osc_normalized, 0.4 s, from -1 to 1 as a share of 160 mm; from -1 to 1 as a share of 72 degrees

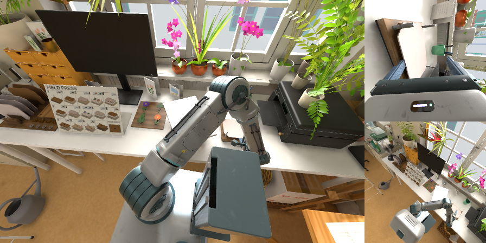R -332 -425 97, 7 -90 -44, 3 -44 90, 110. Base. Head -80 53. Camera -64 76 773, 10 -60 -80, -99 -17 0

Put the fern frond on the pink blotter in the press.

[-0.004, 0.112, 0.023, 0.021, 0.004, 0.001, -0.99, 0.000, 0.000, 0.000, 0.000, 0.000]
